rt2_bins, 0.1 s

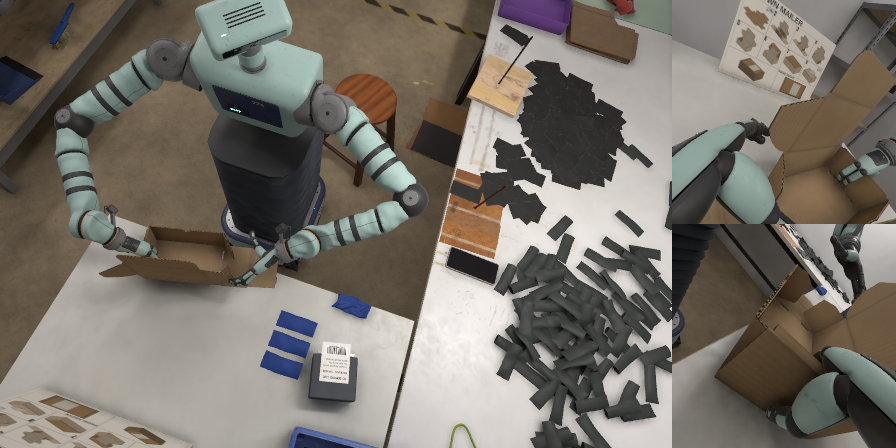R 542 -166 770, 2 2 -100, -4 100 2, 5, tips 12 33 103, 17 49 104, 4 52 104. L 485 105 879, -10 -95 -30, -97 3 23, 81, tips 13 31 89, 18 -110 89, 4 -111 91. Base. Camera 819 379 1992, -42 -4 -91, -30 95 10

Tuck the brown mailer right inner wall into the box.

0 128 128 127 128 128 128 255 128 128 128 128 129 129 128 128 128 128 128 128 128 128 128 1 128 128 128 128 128 128 128 128 128 128 128 128
